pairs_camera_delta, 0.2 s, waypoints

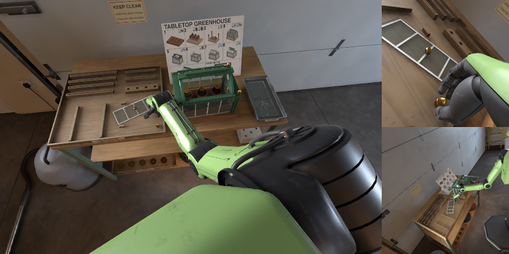R -174 -70 869, 0 49 87, -56 -72 41, 20, tips 14 29 124, 24 64 125, 6 64 125, -10 40 66. Base. Camera 756, 0 -49 -87

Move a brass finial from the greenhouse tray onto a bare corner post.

position x=+0 y=+2 z=+5 rotation rx=+0.0 ry=-0.1 rz=-0.1 thumb thumb_x=+0 thumb_y=+1 thumb_z=+0 middle middle_x=+0 middle_y=+0 middle_z=+0 ring ring_x=+0 ring_y=+0 ring_z=+0 | base forward=+0 left=+0 turn_left=+0.0
